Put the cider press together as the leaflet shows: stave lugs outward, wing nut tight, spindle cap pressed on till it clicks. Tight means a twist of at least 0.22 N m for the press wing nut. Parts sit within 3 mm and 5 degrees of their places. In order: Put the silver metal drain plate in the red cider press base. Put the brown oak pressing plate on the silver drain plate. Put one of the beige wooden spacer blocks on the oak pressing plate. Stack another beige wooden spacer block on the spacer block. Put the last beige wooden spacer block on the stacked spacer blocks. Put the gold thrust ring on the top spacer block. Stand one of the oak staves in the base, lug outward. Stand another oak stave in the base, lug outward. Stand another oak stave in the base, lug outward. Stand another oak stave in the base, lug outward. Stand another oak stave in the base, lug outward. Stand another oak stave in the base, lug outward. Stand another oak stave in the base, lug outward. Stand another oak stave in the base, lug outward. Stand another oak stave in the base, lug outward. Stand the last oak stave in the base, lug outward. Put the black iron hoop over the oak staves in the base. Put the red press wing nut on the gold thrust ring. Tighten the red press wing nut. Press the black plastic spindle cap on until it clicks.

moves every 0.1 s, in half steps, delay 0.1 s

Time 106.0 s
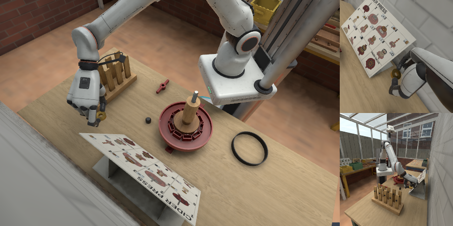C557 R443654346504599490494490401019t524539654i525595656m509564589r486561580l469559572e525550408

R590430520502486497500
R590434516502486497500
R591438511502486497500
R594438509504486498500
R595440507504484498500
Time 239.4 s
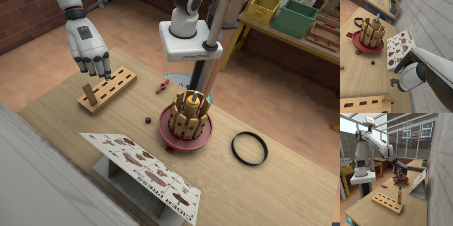C557 R442627377501600500554500416010t521543676i522589678m509562606r486557594l470555584e498534467

R424522504503464502500
R424528504502464504500
R432538502501466503500
R441546502501470503500
R467544501502484501500
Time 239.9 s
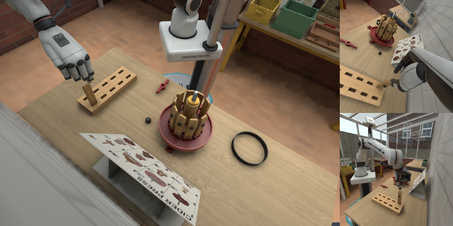C557 R422635377500600501578501438010t521543676i522589678m509562606r486557594l470555584e477553455

R491534499502494501500
R502518501
hold
hold
hold
hold
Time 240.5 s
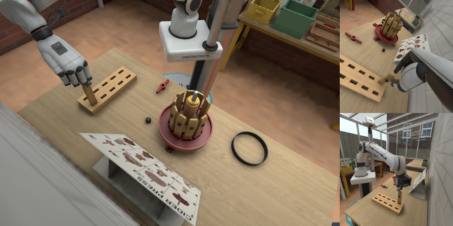C557 R419641377499600502582502442010t521543676i522589678m509562606r486557594l470555584e472561452

hold
R503498502
R505496503
R505496503
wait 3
R502512504
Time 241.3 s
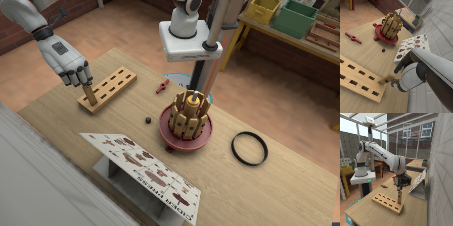C557 R419641377499600502582502442010t521543676i522589678m509562606r486557594l470555584e472560452

R502524504
R502530504
R502524501t500503500i500499500
R502520501t500505500i500497500
R503512502
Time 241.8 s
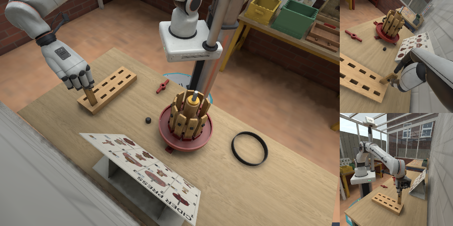C557 R419647377499600502582502442010t521544676i522589678m509562606r486557594l470555584e472562451

R502504504t500504500i500497500
R501498503t500504500i500497500
Rt500504500i500497500
Rt500504500i500496500
Rt500504500i500496500
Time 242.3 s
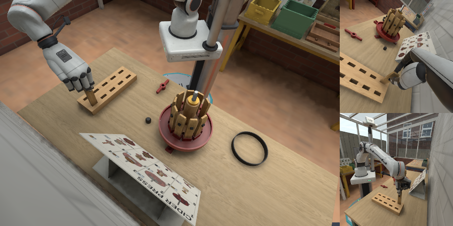C557 R420649377499600502582502442000t521551677i522584678m509562605r486557594l470555584e471562451

Rt500502499i500499499
Rt501507497i501494497m500500497r500501497l500501498
Rt501512496i502488496m500499495r500500496l501500496
R502494501t501513496i502487496m500500495r500500496l501501496
R502474504t501513496m500500495r500500496l501501496
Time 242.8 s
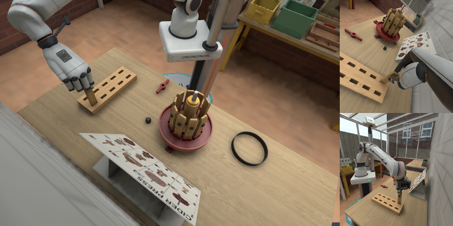C557 R419649377499600502582502442000t522553676i523582677m509562603r486557591l470556582e471562451

R503450502m500500495r500500496l501501496
R513432498499506502500m500500496r500501496l500501497
R526424495500514500500m500500496r499501496l500501497
R544414488500524500500m500500496r499501496l500501497
R553410485499530502500m500500496r500501496l500501497
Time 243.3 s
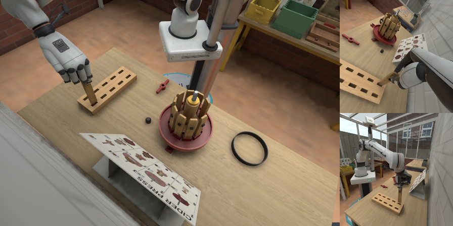C557 R422636376499600502578502438000t521553676i523581677m509562596r486558585l470558576e476555454

R560412484499534502500m500500496r500501497l500501497
R564416482499538502500
R560424480501536503500m500501497r499502498l500501499
R560428480501536503500
R563432479499536502500
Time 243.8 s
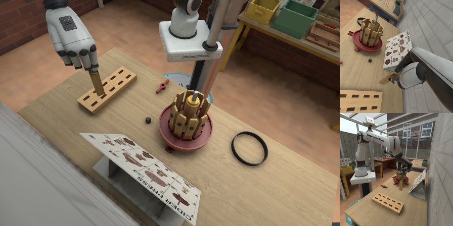C557 R438614371497600503555504416000t521553676i523581677m509563590r486559580l469559572e494537463

R565432480499536502500
R564436482501536503500
R564440482501536503500
R567442481501538503500
R566444483501536503500
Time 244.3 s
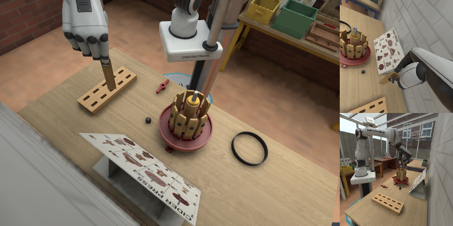C557 R455597365497600505523506403000t521553676i523581677m509563589r486560580l469560572e512528473

R564446482501536503500
R564450482502536501500
R564454482503536499500
R564454482504536500500
R564458482504536500500
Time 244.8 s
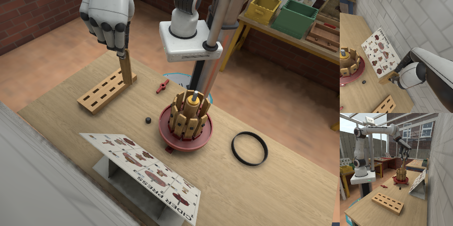C557 R473583360498600509488508401000t521553676i523581677m509563589r486560580l469560572e522524479

R566460483504536500500
R565464484504536500500
R565466484505536499500
R566472485504536498500
R567476484505536496500
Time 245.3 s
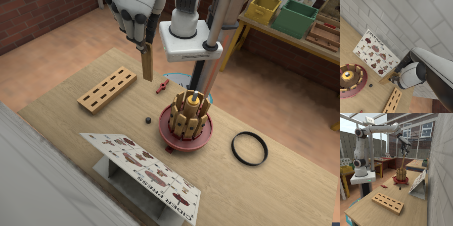C557 R491573355502599512455512412000t521553676i523581677m509563589r486560580l469560572e526524478

R568478486506536497500
R566482485506536497500
R567488488505536496500
R566492490506536494500
R566498490504536493500
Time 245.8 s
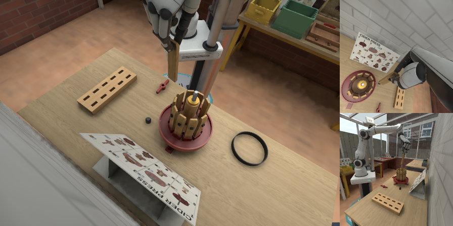C557 R510568351509599513428516433000t521553676i523581677m509563589r486560580l469560572e530526469

R564506489504536493500
R563514491503536495500
R563520491503536495500t503513496m500501500r500501499
R562530492502536497500
R560540493502536497500
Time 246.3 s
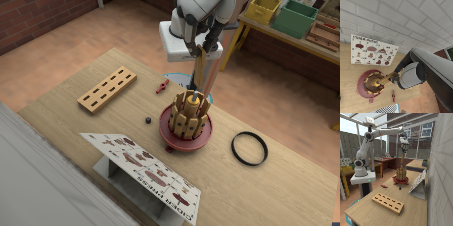C557 R528569347518598509410520462000t521553676i523581677m509564589r486560579l469560572e535531457

R559552495501534498500
R556562496500536500500
R553572496500536504500
R548580498499534506500
R541592501499534509500
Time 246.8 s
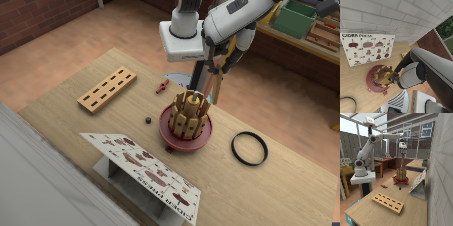C557 R544584344518598501402518494000t522553676i523581677m509564589r486561579l469560572e542536449

R533598503501534510500
R523602504504532514500
R510602506504528516500
R501598505504522516500
R494588506504516514500
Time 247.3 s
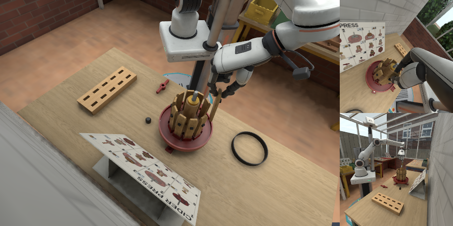C557 R552611343506600498403506525000t522553676i523581677m509564589r486561579l469560572e549545439

R495566504502508508500
R498540503
R498514503
R498504503501500498500
hold
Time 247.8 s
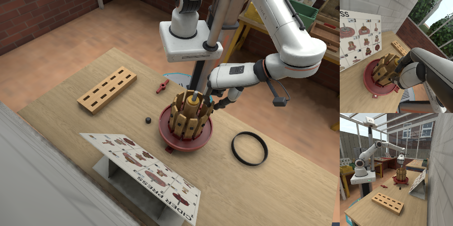C557 R552626344498600499405499532000t522553676i523581677m509564589r486561579l469560572e552550434

hold
hold
hold
R497498501
R495498501
hold
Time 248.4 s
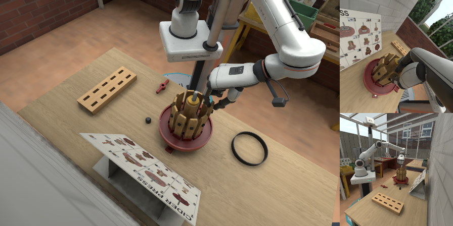C557 R552627344499600500405499532000t522553676i523581677m509564589r486561579l469560572e552550434

hold
R499498502t501513496
hold
R499502502497500501500
R500506504
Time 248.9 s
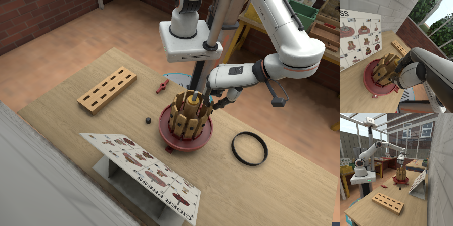C557 R551626344499600500405499532000t522554676i523581677m509564589r486561579l469560572e551550434

R499508506
R498508503498498499500
R498508503
R498508503498500499500
R499510502
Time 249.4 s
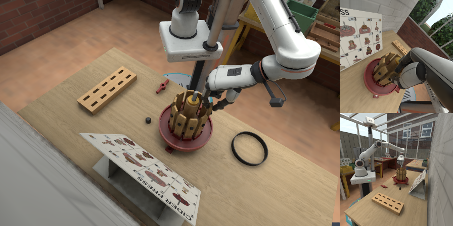C557 R551629344499600498405500531000t522554676i523581677m509564589r486561579l469560572e551549435

R499510502
R499510502
R499510502
R499510502
R499510502
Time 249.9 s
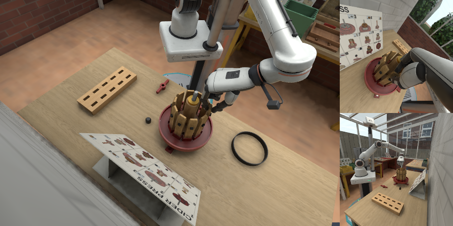C557 R551632344499600498405500532000t522554676i523581677m509564589r486561579l469560572e552550435

R499510502
R499510502
R499510502501500503500t501507498i501494498
R501510503t500501500i500499500
R501506503t500499500i500501500
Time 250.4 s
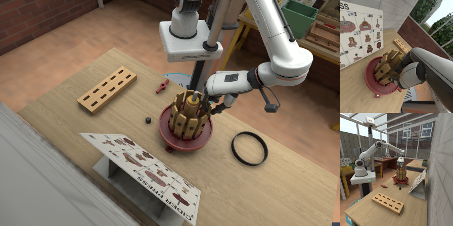C557 R552635344498600498405499532000t522553676i523582677m509564589r486561579l469560572e552551434

Rt500498500i500501500
R497500501t500498500i500502500
hold
hold
Rt500497500m500497504r500498505l501498504
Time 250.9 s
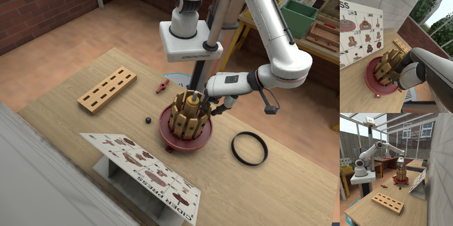C557 R552637344498600498405498532002t521551676i523584678m509564589r486561579l469560572e552552433

Rm500499505l500498504
Ri499501500m499499511r500498510l501497508
R499486502t500499500m499501507l500499505
R501466503m500500504r500499506l500500504
R501444503m500500503r500500503l500500502
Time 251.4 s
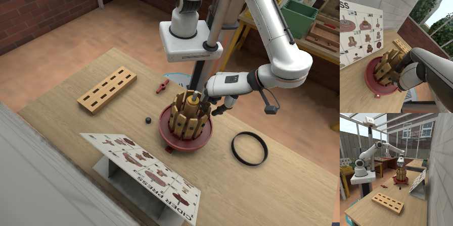C557 R552636344498600498405498532005t521548676i522586678m509562599r486558589l469556580e552551433

R501430503m500500503r500500503l501500502
R499422502m500500503r500500502l501500502
R499418502m500500503l501500502
R499428502l500499501
R497446501m500500502l500499501
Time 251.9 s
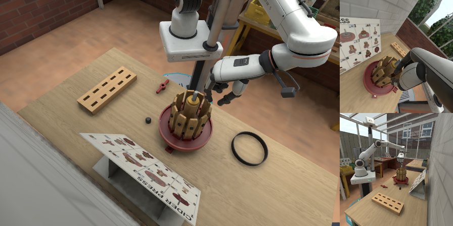C557 R552617344498600498405499532005t521548676i522586678m509562603r486557594l470557583e552548436

R497468501
hold
R498498503500500500500
R498500503
hold
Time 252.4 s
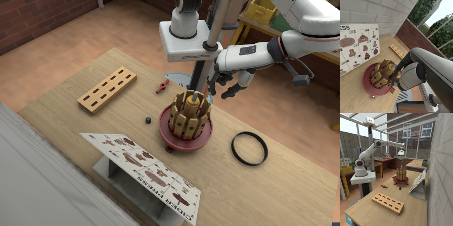C557 R552609344498600498405499532005t521548676i522586678m509562605r486557594l469556584e551548437

Rt500496501i499506501m499500502
Rt500474504i499532501m498506517r499500508l501500502
Rt498445500i500567490m497537545r497515540l501501524
Rt498422482i507581473m497591547r494564563l496529557
Rt499432472i507560471m498608520r494606543l488589552
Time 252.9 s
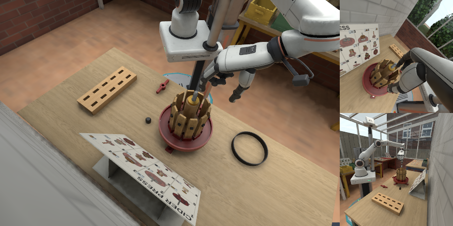C557 R552609344498600498405499532086t520505679i522639674m507586644r484565625l471554603e551548437

Rt501459475m500578494r497598507l485614506
Rt502485487i503510492r503554488l492580476
Rt502495494m500509495r504519492l499530477
Rm500503498r502513493l501510488
R514496496502494501500t500506503i500494507m500495507r500501503l503496505
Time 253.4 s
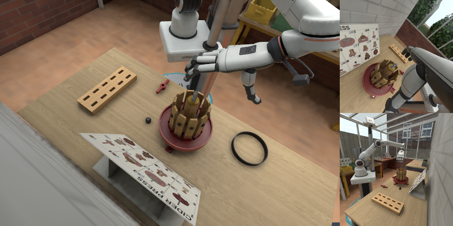C557 R552609344498600498405499532136t522448650i530684648m505684649r483678648l457673623e551548437

R542490487502486504500t500510509i500488512m500488512r500491510l502495506
R569502480502478504500t500512511i500487512m500487512r500488512l502493508
R585522478502470504500t500508508i500499500m500499500r500495505l501498502
R584544479501468503500t500503500i500498501m500499500r500497503l501497503
R579558479500468500500t500498499i500498503m500498503l500501500
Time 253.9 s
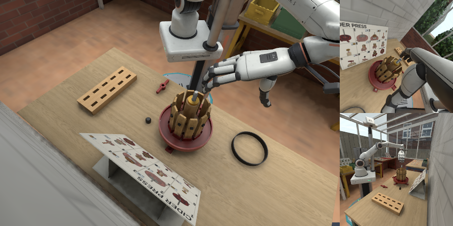C557 R568612340495600500401495513136t522461661i530674658m506675659r482672657l459668629e559554433

R574570481499468497500t500502501i500496504l500498502
R571576481498470496500t500502503i500496503m500496504
R567578484496472495500t500503502
R562580485499472495500
R559582486499472495500t499499499m500499500
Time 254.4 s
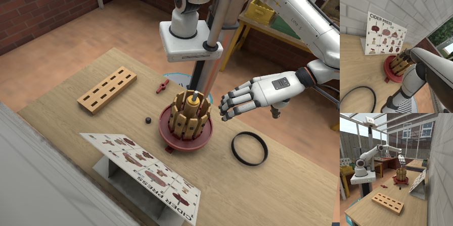C557 R587632335496600500401496485136t522462662i530669663m506670664r483670659l460663634e568561432

R556586487499472495500t500503502i500497501m500497500
R555588488497474494500t500501501i500500501m501500500
R553586489497474494500t500499499i500500501m500500501
R552588491499474495500t500502501i500497501m500499501
R547588490499476495500t500499500i500500499m499500500
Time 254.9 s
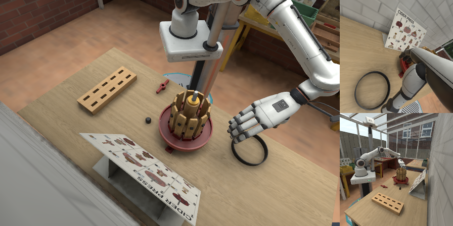C557 R602655331499600500408499461136t522464663i530668664m506668665r483670659l460663634e574568431

R543586490499480495500t500499499i500502499m500501499
R535582492499484495500
R523570497499488495500
R509548501
R502526501
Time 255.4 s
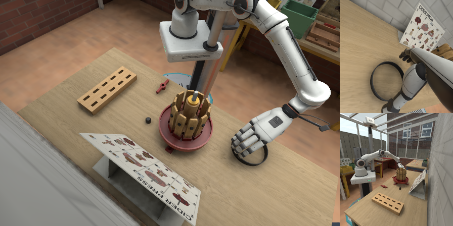C557 R612678329502600501415502447136t520464663i530669663m506669664r483670659l460663634e580580428

R497508501
hold
hold
hold
R497512501
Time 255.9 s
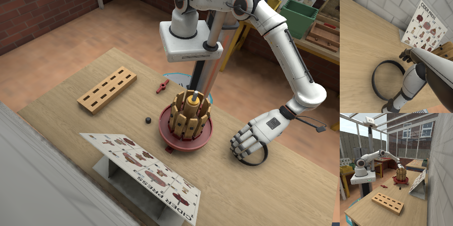C557 R612679329502600500415502447136t520464663i530669663m506669664r483670659l460663634e580580428

R497526501
R495532501
R495526501500500500500t501503501i500497502m500498502r500497502l500496504
R496518502t501505503i500495504m500496504r500495504l500493505
R498512503t501505503m500495504r500495504l500494505
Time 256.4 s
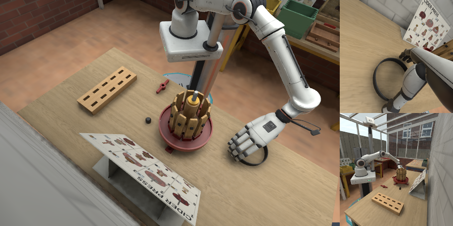C557 R611686329502600500415502447136t521466664i530667665m506668665r483668660l460660636e580583427

Rt500504503i500496504m500495504r500495504l500496503
Rt500501501i500495504m500495504r500495504l500496503
Rt500501501i500494504m500495504r500495504l500495503
Rt500503501i500493504m500494503r500494504l500495503
Rt500504502i500498500m500494503r500494504l500495503
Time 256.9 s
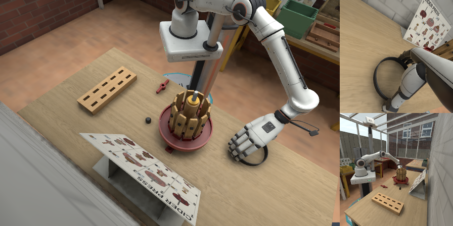C557 R611687329502600500415502447136t521471667i530659671m506659672r483660667l460652643e580584427

Rt500504503i500499500m500495503r500494503l500495503
Rt500501502m500496503r500494503
Rt500502500i500498501m500500499r499498501l500502499
Rt500508501i500494502m500498499
Rt500514503i500491503m500496499
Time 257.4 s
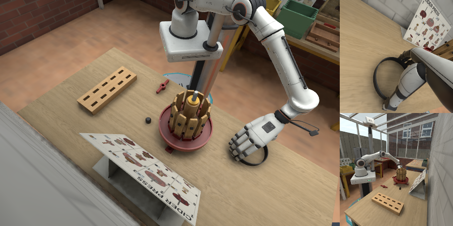C557 R611687329502600500415502447136t521475669i530658671m506656674r482652672l460648645e580584427

Ri500491504m500495501
Ri500490504m500494501
R496494500t499508502i499488504m500492501
R496474500i499487504
R493446500
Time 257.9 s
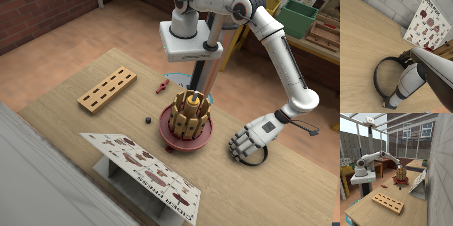C557 R611685329502600500415502447136t522479671i530659671m506657673r482653671l460649644e580583427

R479418497503498499500
R459404495507496500500
R446398494510494499500
R444404497510494499500
R438404496510494499500
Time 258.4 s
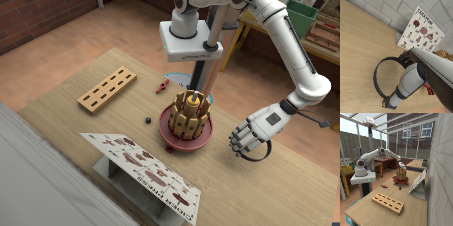C557 R601662328503600506417506444136t522479671i530659671m506657673r482653671l460649644e572568430

R436406495510494499500
R435406497512492500500
R436408499512492500500t498508501m501492502
R436410499512494500500
R434412501511494502500
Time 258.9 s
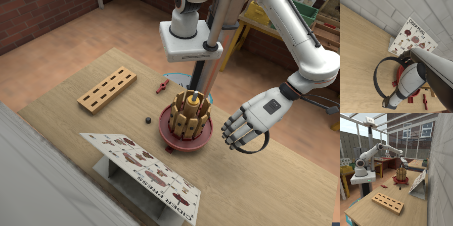C557 R586640327504599515421512440136t522479671i530659671m506657674r482653671l460649644e563557432

R429412503510494503500
R427414506510494503500t497507501i499487504
R427420511510492503500
R424424516507492504500
R419430524503494506500
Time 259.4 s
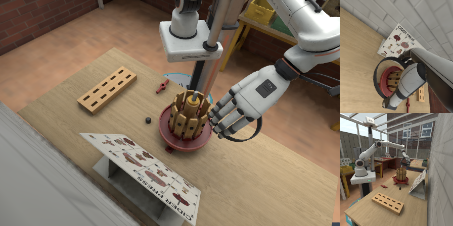C557 R566618329500597524425516436136t521478671i530658671m506656674r482653671l460649644e553550435

R417440535499494506500
R415460547493492505500
R415482555487492502500
R424512560482494499500
R436536555480496495500
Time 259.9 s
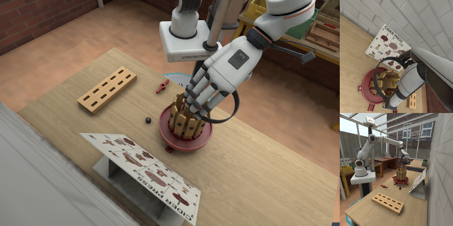C557 R544608340496598517429510430136t521478671i530658671m506656674r482653671l460649644e542534452

R449556551481498493500
R461566542481498493500
R475566532485498494500
R488550516492500498500
R497528505
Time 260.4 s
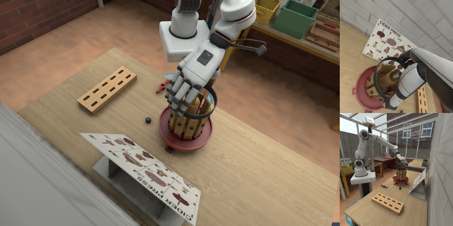C557 R533624350502600501432503427136t521478671i530658671m506656674r482653671l460649644e535526471

R501510503t499506501i499488504
R501498503500500500500
hold
R499496502
R499500502
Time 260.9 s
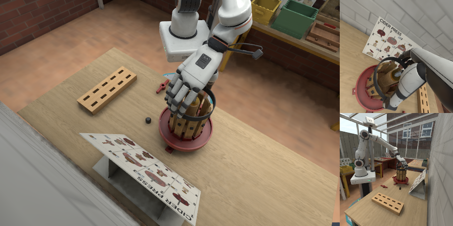C557 R533627350502600501432502427136t521477670i530657671m506656674r482653671l460649644e535526470

R499504502
R500506500
R500506500501500498500
R499506502
R498508503500500500500
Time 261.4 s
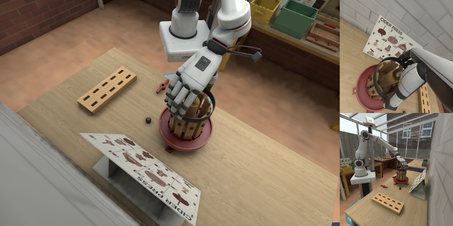C557 R533629350503600502432503427136t521477670i530657671m506656674r482653671l460649644e535527469

R500508504
R501508503
R499508502
R499508502
R499506502
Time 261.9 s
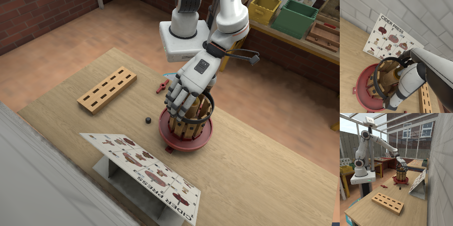C557 R533632350502600502432503427136t521477670i530657671m506656674r482653671l460649644e536527468

R499506502t500507502
R499504502
hold
hold
R501506503
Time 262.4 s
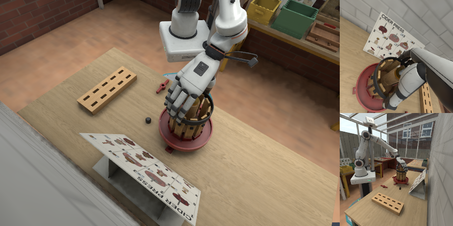C557 R533634350502600502432503427136t522477671i530657672m506656674r482653671l460649644e536527467

R501516503
R501520503
R499520502t499506501i499491503m500495501
R499514502t500502500i500497501m500498500
R499508502t500499500i500501500m500501500
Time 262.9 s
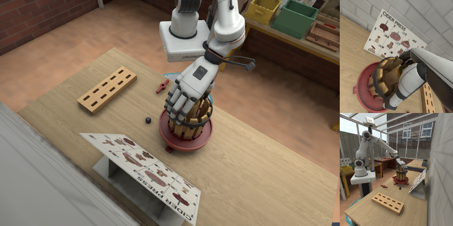C557 R533640350502600502432503427136t522477670i530657671m506656674r482653671l460649644e536528465

R499500502t500499499i500501499m500501499r500502499l500502499
Rt500498499i500501499m500502499r500503498l500503498
Rt499498498i500502498m500502498r500503498l500503498
Rt499496497i500506495m500507494r500507495l500507495
Rt502491495i500509493m500510492r501508494l500511491
